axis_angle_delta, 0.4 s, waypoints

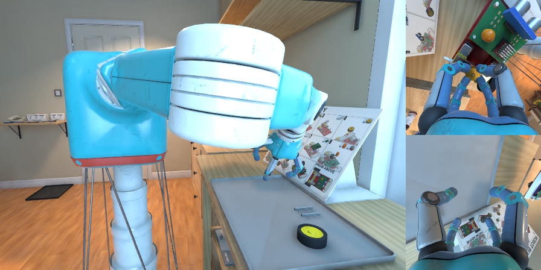R 397 -284 927, 13 59 -80, 74 48 47, 76, tips 0 -45 123, 45 0 123, 0 45 123, -44 0 123. L 466 53 985, -5 -5 -100, -54 -84 7, 19, tips 0 16 122, 17 0 122, 0 -16 122, -15 0 123. Base. Camera 63 -761 1111, 27 95 -17, 96 -27 -1

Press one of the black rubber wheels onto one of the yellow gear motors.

right position: -0.4 -6.9 -1.7; rotation: -0.98 0.14 0.17 16.2; gripper: 7.6; thumb: 0.0 0.0 0.0; index: 0.0 0.0 0.0; middle: 0.0 0.0 0.0; ring: 0.0 0.0 0.0
left position: -0.1 0.1 0.1; rotation: 0.00 0.01 -1.00 28.0; gripper: 0.4; thumb: -0.1 -2.4 -1.7; index: -3.2 -1.0 -2.4; middle: -0.5 3.4 -2.4; ring: 3.4 -0.8 -2.7
base: 0.0 0.0 0.0
